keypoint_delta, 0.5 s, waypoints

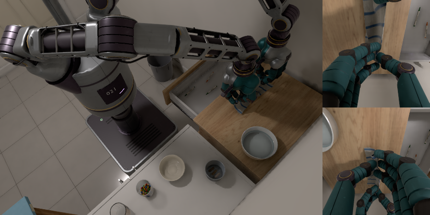R 231 975 587, 8 99 7, -66 0 75, 0, tips 0 -13 232, 37 5 233, 0 15 237, -37 1 233. L 372 985 705, 0 100 0, -66 0 75, 0, tips 0 12 232, 37 0 232, 0 -15 237, -37 0 231. Camera 1220, -13 86 49, 99 15 0

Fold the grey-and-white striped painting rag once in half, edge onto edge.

R536454456511499493505500500t500511495i500498499m500486495r500498499 L539458455501501500501501500t500486494i500501499m500515494r500501500
